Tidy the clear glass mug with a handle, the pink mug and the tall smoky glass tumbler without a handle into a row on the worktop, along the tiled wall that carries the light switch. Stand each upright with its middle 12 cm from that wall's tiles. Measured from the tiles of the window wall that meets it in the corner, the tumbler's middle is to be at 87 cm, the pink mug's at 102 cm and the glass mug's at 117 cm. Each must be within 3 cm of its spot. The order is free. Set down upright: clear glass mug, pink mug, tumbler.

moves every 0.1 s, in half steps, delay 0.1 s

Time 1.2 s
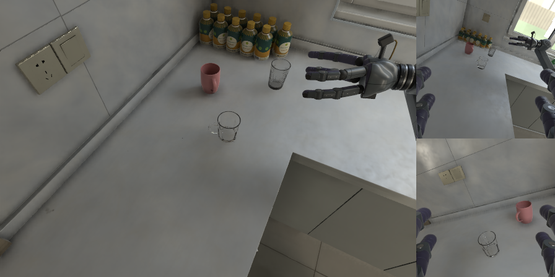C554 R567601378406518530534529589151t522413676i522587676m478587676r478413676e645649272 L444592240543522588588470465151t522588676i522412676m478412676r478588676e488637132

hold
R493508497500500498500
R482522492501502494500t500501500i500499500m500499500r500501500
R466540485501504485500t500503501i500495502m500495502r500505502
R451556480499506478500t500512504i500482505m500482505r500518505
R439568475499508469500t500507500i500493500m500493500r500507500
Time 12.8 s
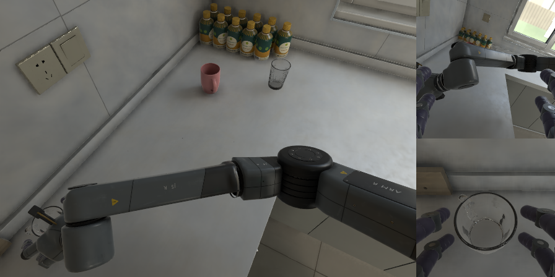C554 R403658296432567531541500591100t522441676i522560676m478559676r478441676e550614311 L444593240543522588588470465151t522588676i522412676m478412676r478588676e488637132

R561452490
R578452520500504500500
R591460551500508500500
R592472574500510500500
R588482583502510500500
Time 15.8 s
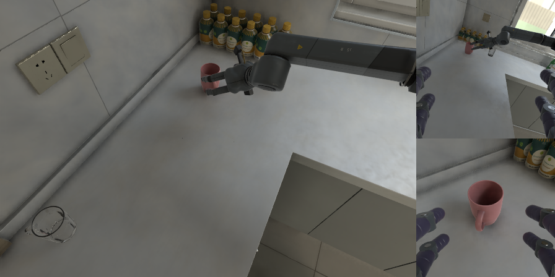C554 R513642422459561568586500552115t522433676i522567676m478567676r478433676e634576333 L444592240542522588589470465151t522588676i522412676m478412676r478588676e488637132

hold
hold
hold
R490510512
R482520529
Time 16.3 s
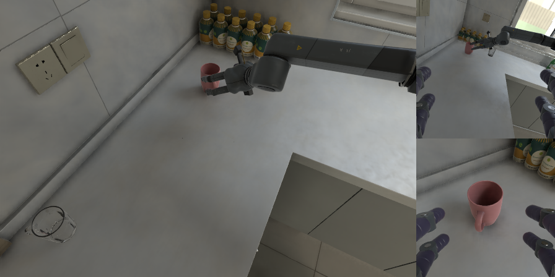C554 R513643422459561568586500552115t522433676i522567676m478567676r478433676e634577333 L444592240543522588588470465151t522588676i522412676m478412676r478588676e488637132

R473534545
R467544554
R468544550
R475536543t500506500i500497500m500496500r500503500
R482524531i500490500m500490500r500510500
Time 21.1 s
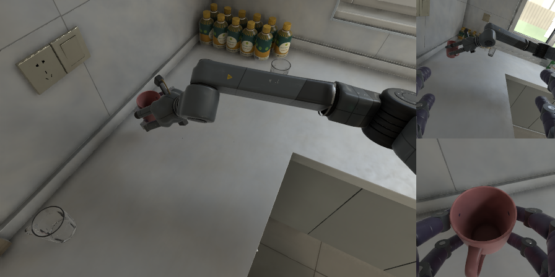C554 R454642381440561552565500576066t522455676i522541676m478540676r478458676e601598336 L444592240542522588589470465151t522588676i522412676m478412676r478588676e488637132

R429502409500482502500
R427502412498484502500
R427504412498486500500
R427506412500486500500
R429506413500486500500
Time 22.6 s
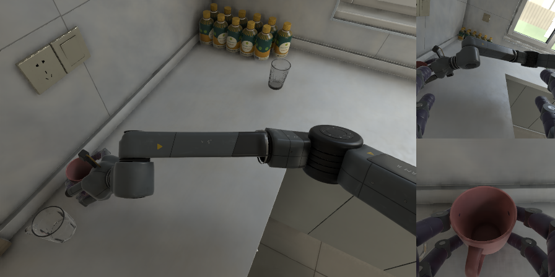C554 R414657332428560535543500590066t522456676i522541676m478540676r478458676e567612323 L444592240543522588588470465151t522588676i522412676m478412676r478588676e488637132

hold
R500502500
Rt500506500i500491499m500491499r500510499
R500504500t500501500i500498500m500498500r500502500
Rt500499500i500501500m500501500r500499500
Rt500497500i500502500m500503500r500498500
Rt500496500i500503500m500503500r500496500
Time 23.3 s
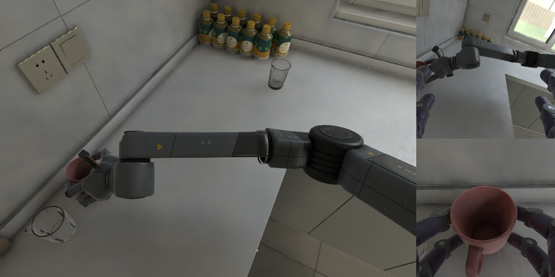C554 R414657331428560534543500590070t522454676i522543676m478542676r478457676e567612323 L444592240543522588588470465151t522588676i522412676m478412676r478588676e488637132

R502500500t500494500i500508500m500508500r500492500
Rt500487500i500516500m500516500r500485500
R502496500t500490500m500515500r500487500
hold
hold
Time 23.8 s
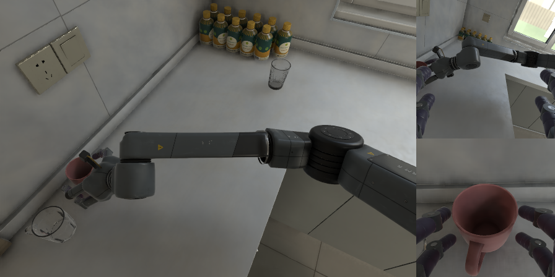C554 R414657331428561534543500590097t522441676i522558676m478557676r478443676e568612323 L444592240543522588588470465151t522588676i522412676m478412676r478588676e488637132

hold
R515486493
R533472482
R550458477
R564450475
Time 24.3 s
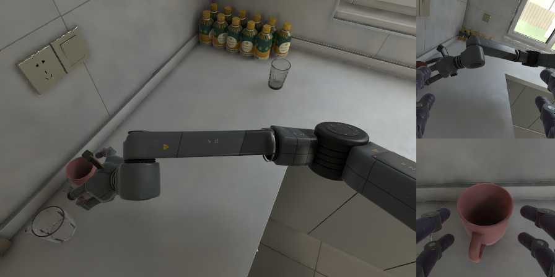C554 R419653329428560534543500590099t522441676i522559676m478559676r478441676e571612325 L444593240543521588588470465151t522588676i522412676m478412676r478588676e488637132

R585450495500504498500
R603458522500508498500
R613468540500510498500
R616478552500512498500
R612484559500516498500
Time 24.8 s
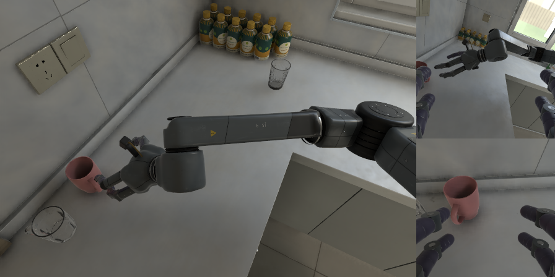C554 R445642333430560539549500587099t522441676i522559676m478559676r478441676e592605333 L444592240543521588588470465151t522588676i522412676m478412676r478588676e488637132

R608488562500516500500t500499500m500501500r500499500
R607488564500518500500
R609490566498518498500t500498500i500502500m500502500r500498500
R607494566500520498500
R605498567500520498500t500497500i500503500m500503500r500497500
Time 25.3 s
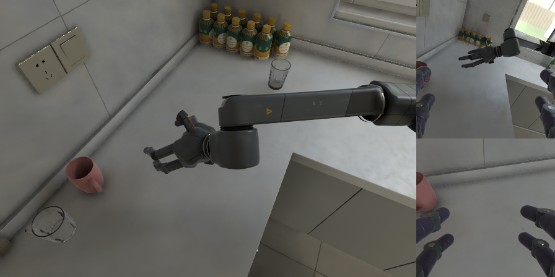C554 R476639351437561549562501578102t522439676i522560676m478560676r478440676e619590336 L444592240543521588588470465151t522588676i522412676m478412676r478588676e488637132

R603496569500520498500
R604492571500522498500t500497500i500503500m500503500r500496500
R602494572500522498500i500503500m500503500
R600498570500520498500t500497500i500503500m500503500r500497500
R600500570500520498500i500503500m500503500r500497500e550442466
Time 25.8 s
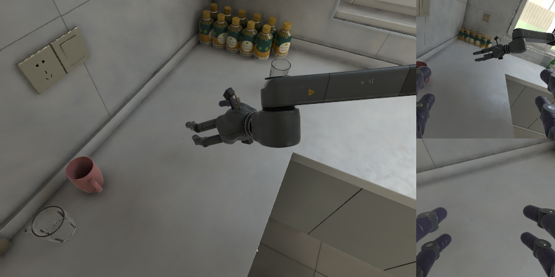C554 R504638370448561560576500565109t522436676i522564676m478564676r478436676e639569330 L444592240543521588588470465151t522588676i522412676m478412676r478588676e488637132

R600500570500522498500t500497500i500503500m500503500r500497500e544452468
R598500570498522498500e542454466
R596500573500520500500e532458468
R597500575500520498500e528464469
R598500574500520498500
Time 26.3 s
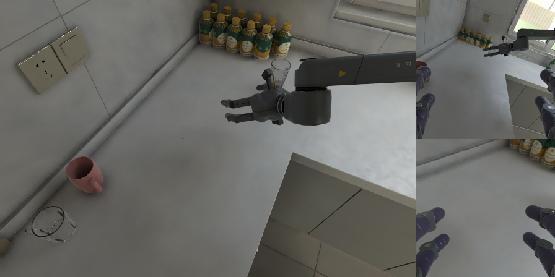C554 R532638390461562568587501549115t522433676i522567676m478567676r478433676e651555321 L444592240543521588588470465151t522588676i522412676m478412676r478588676e488637132

R598500574500518500500
R598498574500516500500
R599502576500516498500
R597504577500516498500
R590508572500514500500
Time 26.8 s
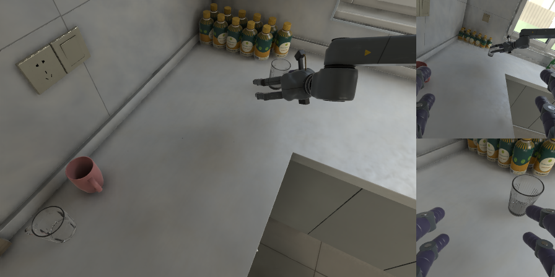C554 R560638412473562574594500534115t522433676i522567676m478567676r478433676e657547314 L444592240543522588588470465151t522588676i522412676m478412676r478588676e488637132

R576508565500510500500
R553508552500508500500
R529508537
R512506518
R503502505
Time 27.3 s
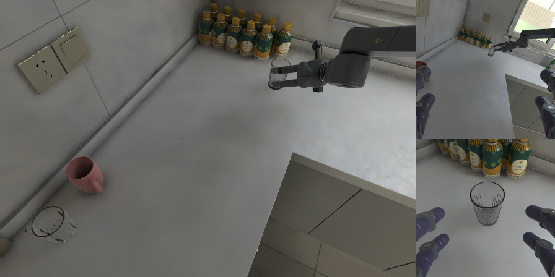C554 R575641426478562575596501527115t522433676i522567676m478567676r478433676e656545314 L444592240542522588589470465151t522588676i522412676m478412676r478588676e488637132

hold
hold
hold
R495510515
R491524533
R487540550
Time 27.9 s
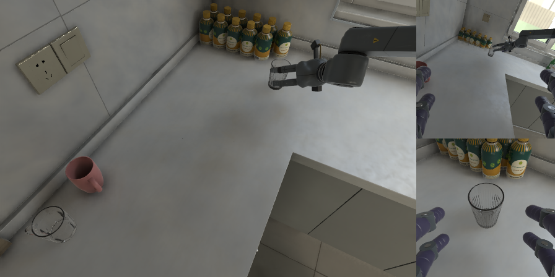C554 R574642429479562575596500527115t522433676i522567676m478567676r478433676e655546315 L444592240543521588588470465151t522588676i522412676m478412676r478588676e488637132

R483550561
R484548559
R489538550t500507500i500497500m500496500r500503500
R492526537i500490500m500490500r500510500
R495516524m500495500
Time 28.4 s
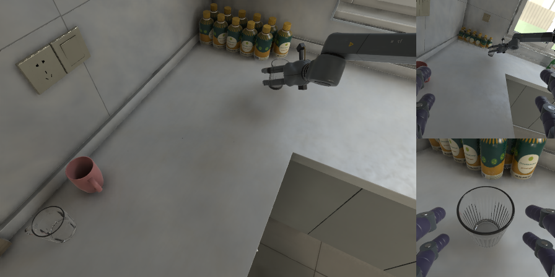C554 R571654444479563575596500527110t522436676i522566676m478565676r478434676e647559325 L444592240542522588589470465151t522588676i522412676m478412676r478588676e488637132

R497506513i500496500m500495500r500504500
Ri500498500m500497500r500503500
R500498500
Rt500503500
Rt500502500i500497500m500497500r500502500
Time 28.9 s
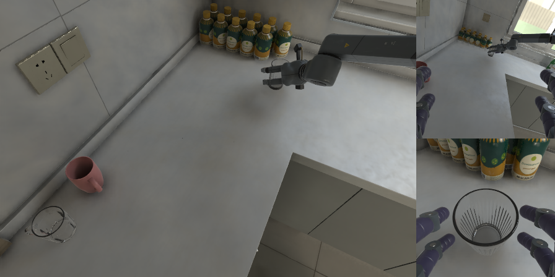C554 R570656446479562575596500527099t522440676i522558676m478558676r478443676e645562327 L444592240543522588588470465151t522588676i522412676m478412676r478588676e488637132

Rt500506500i500491500m500491500r500508500
Rt500507500i500492500m500492500
R500500500t500511500i500488500m500488500r500511500
Rt500509500i500488500m500488500r500512500
R498502500t500511500i500488500m500488500r500512500
Rt500511500i500488500m500489500r500512500
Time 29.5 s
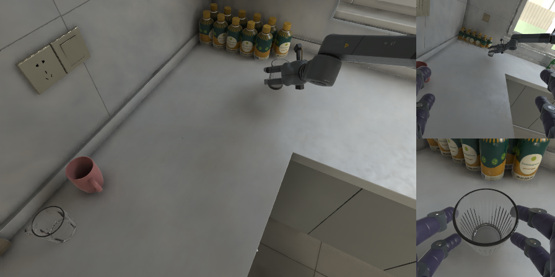C554 R570656446479562575596500527074t522452676i522545676m478545676r478454676e645562327 L444592240543522588588470465151t522588676i522412676m478412676r478588676e488637132

Rt500512500i500500499m500495500r500506500
R500502500t500505500i500502500m500500499r500501500
Rt500502499i500492498m500493498r500507498
R500502502t500505498i500483497m500485497r500512497
R498502502t500509498i500479496m500480496r500517496
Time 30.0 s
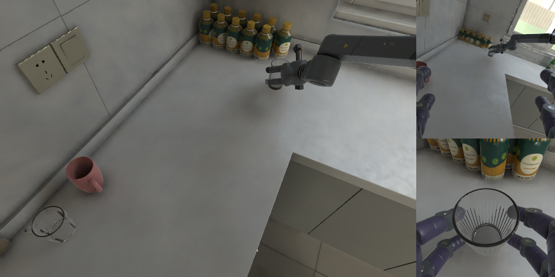C554 R570656446479562575596500527060t522461676i522540676m478539676r478462676e645563327 L444592240543522588588470465151t522588676i522412676m478412676r478588676e488637132

R498498500t500510498i500482496m500483497
R498490500
R498474500
R498456500i500484497
R500450500
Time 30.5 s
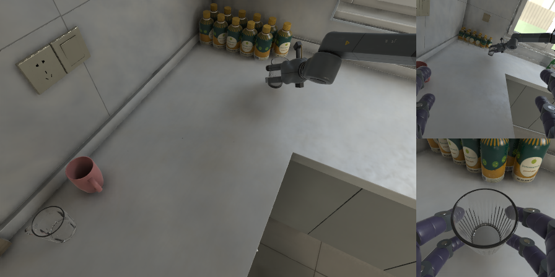C554 R569653447479562575596500527058t522461676i522538676m478537676r478462676e645562326 L444593240543522588588470465151t522588676i522412676m478412676r478588676e488637132

R502456500
R500470500
hold
hold
hold
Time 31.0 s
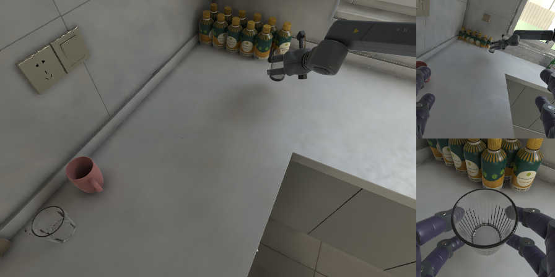C554 R569645447479562575596500527058t522461676i522538676m478537676r478462676e647558325 L444592240543522588588470465151t522588676i522412676m478412676r478588676e488637132

hold
R483494489
R464492477500498500500e502510502
R443492464500494500500
R426490453500492500500
R409490442500490500500
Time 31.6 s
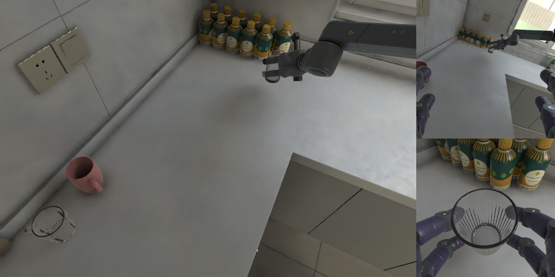C554 R562644442477562575596501529058t522461676i522538676m478537676r478462676e647560325 L444592240543522588588470465151t522588676i522412676m478412676r478588676e488637132

R398490437500488500500
R393494436500486500500
R396496437500486500500
R400498438500484500500
R402498438500482500500
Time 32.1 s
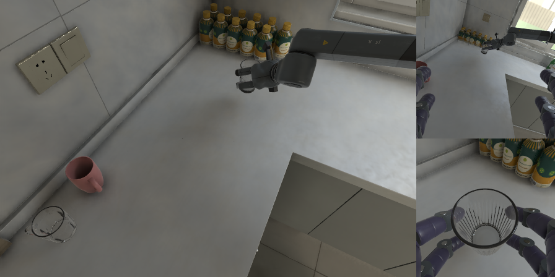C554 R534643425469563571592500540058t522461676i522538676m478537676r478462676e643566329 L444592240543522588588470465151t522588676i522412676m478412676r478588676e488637132

R401496440500482500500
R401494440500484500500
R401494440500484502500
R400496436500482502500
R399498434500482500500
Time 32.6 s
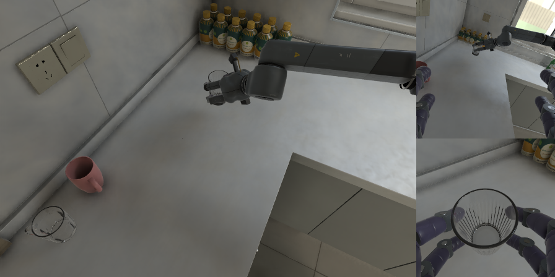C554 R506642408458563565584500554058t522461676i522538676m478537676r478462676e633577333 L444592240542522588589470465151t522588676i522412676m478412676r478588676e488637132

R397498435500482500500
R397498435500482502500
R398500437500482502500
R399498441502484502500e429542505
R399498441502484502500e425538502
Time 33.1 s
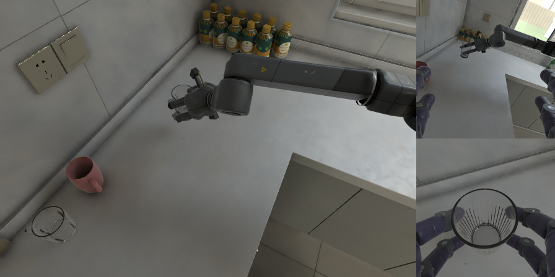C554 R478642390447563557574500568058t522461676i522538676m478537676r478462676e618591336 L444592240542522588589470465151t522588676i522412676m478412676r478588676e488637132

R398500437500484500500e424536498
R399502434500486500500
R399504434500488502500
R402510438500488502500
R414524445500490502500
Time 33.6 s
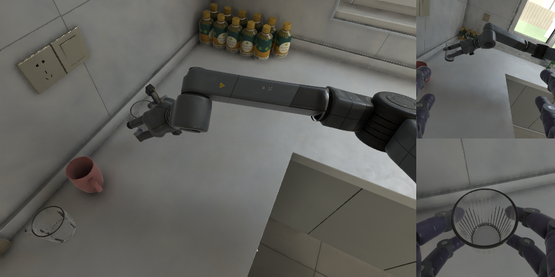C554 R449643373440562550564500577058t522461676i522538676m478537676r478462676e595601335 L444592240542522588589470465151t522588676i522412676m478412676r478588676e488637132

R431536456500494500500
R459542474500496500500
R483540489
R498534498
R500524498
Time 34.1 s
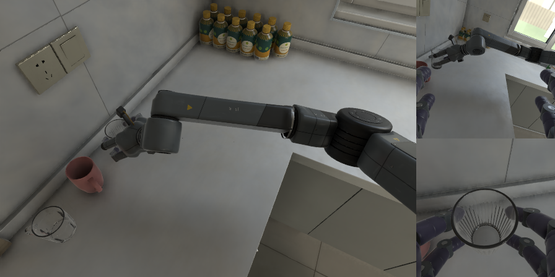C554 R433653363437563546559500581058t522461676i522538676m478537676r478462676e581607330 L444593240543522588588470465151t522588676i522412676m478412676r478588676e488637132

R502512500
R502504500
hold
hold
R502502500t500508499i500488498m500488498r500513498
R500504500t500503499i500496499m500496499r500505499
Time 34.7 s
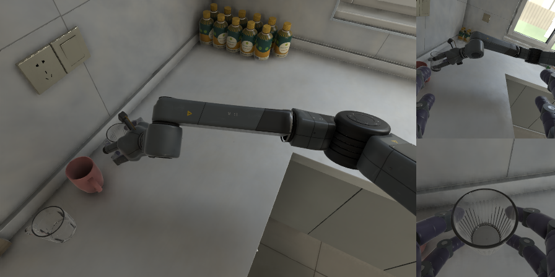C554 R432656363437562546559500581058t522461676i522538676m478537676r478462676e581608330 L444592240542522588588470465151t522588676i522412676m478412676r478588676e488637132

Rt500499500i500501500m500501500r500499500
R502502500t500498500i500502500m500502500r500498500
R504502499t500497500i500503500m500503500r500497500
Rt500496500i500504500m500504500r500496500
Rt500487500i500513500m500513500r500488500
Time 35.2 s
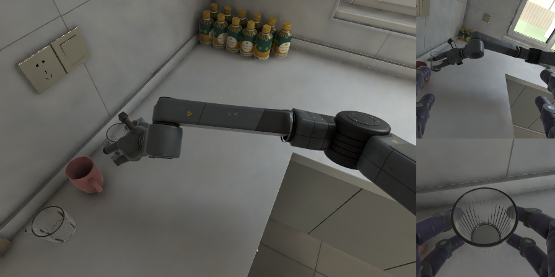C554 R433657363437562546559500581064t522458676i522541676m478539676r478459676e581609330 L444593240543522588588470465151t522588676i522412676m478412676r478588676e488637132

Rt500482500i500518500m500519500r500482500
Rt500486500i500515500
Rt500494500
hold
R505494497
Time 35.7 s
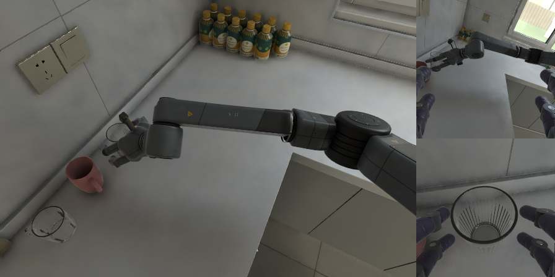C554 R433657363437562546559500581099t522440676i522559676m478558676r478442676e581609330 L444592240543522588588470465151t522588676i522412676m478412676r478588676e488637132

R514484489
R524472480
R535464474
R544456468t500493500i500506500m500507500r500493500
R551446462t500492500i500508500m500508500r500492500
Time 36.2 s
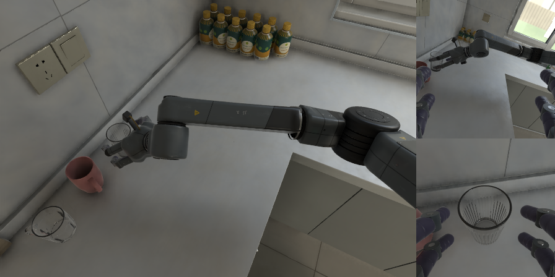C554 R438651359437562546559500581100t522441676i522560676m478559676r478441676e587607332 L444592240543522588588470465151t522588676i522412676m478412676r478588676e488637132

R553442462t500495500i500505500m500506500r500494500
R549446464t500491500i500510500m500510500r500491500
R541454470m500508500
R528464479
R516476488
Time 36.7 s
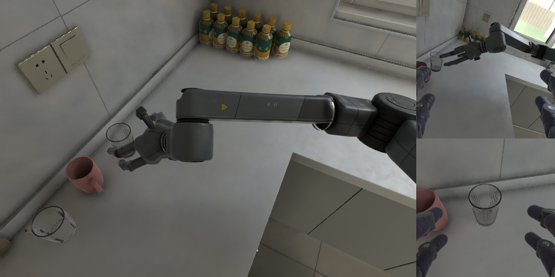C554 R451637349437562546559500581124t523428676i522571676m478572676r478429676e599600335 L444592240543521588588470465151t522588676i522412676m478412676r478588676e488637132

R507490494
hold
hold
hold
hold
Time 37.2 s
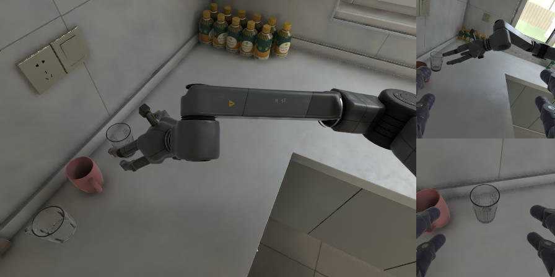C554 R454634348437562546559500581128t523426676i522574676m478573676r478427676e600599336 L444592240543522588588470465151t522588676i522412676m478412676r478588676e488637132

hold
hold
hold
hold
hold
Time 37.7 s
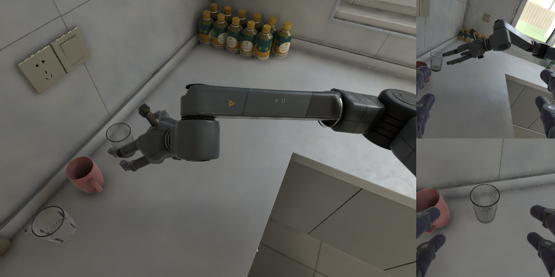C554 R454634348437562546559500581128t523426676i522574676m478573676r478427676e600599336 L444592240543522588588470465151t522588676i522412676m478412676r478588676e488637132

done
